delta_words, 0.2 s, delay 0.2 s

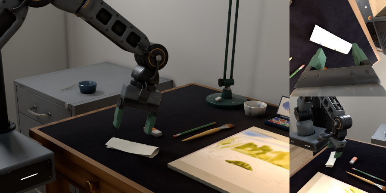R -32 435 1100, -25 95 -19, -94 -29 -19, 75. Camera 500, 0 31 95, 100 0 0

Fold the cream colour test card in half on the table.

R right 2 down 9 away 3 tipaway 3 cw 25 tipright 11 close 35
